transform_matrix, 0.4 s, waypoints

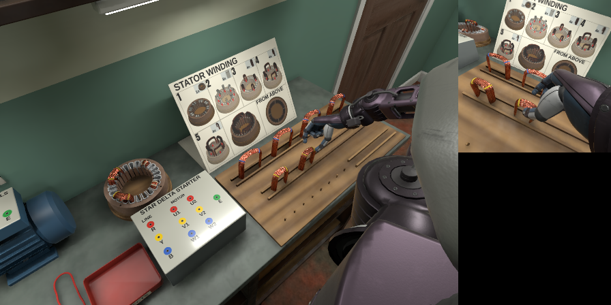R 215 -516 106, 17 40 -90, 92 -39 0, 19, tips 13 17 104, 13 61 105, 5 37 63, -8 34 56, -18 33 50. Base. Camera 159 65 674, 34 -58 -74, -88 -47 -4
matrix: 0.350 0.921 0.169 0.215 0.832 -0.389 0.397 -0.516 0.431 0.002 -0.902 0.106; gripper: 0.019; thumb: 0.013 0.017 0.104; index: 0.013 0.061 0.105; middle: 0.005 0.037 0.063; ring: -0.008 0.034 0.056; little: -0.018 0.033 0.050
base: 0.000 0.000 0.000

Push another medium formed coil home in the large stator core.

matrix: 0.374 0.915 0.151 0.220 0.849 -0.404 0.341 -0.512 0.373 0.001 -0.928 0.070
